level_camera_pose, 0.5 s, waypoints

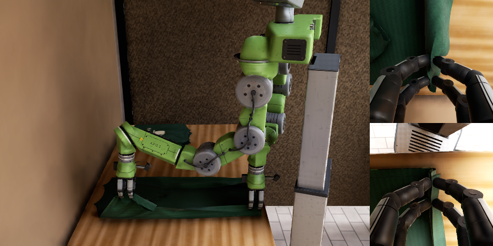R 253 873 1289, 0 100 0, -4 0 -100, 0, tips 18 -6 147, 18 9 147, -18 8 147, -18 -8 147. L -243 797 1265, -7 100 0, -5 0 -100, 0, tips 18 9 147, 18 -8 146, -18 -8 147, -18 8 147. Base. Camera 1731, -1 37 93, 100 3 0
R563718572500600500496500400000t500500500i500500500m500500500r500500500 L439699566493600500495500400000t500500500i500500500m500500500r500500500 B500500500

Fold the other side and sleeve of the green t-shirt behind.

R563718574500600500496500400000t500526485i500464477m500463475r500535477 L439698571492600501495500400000t500475486i500534478m500535477r500464476
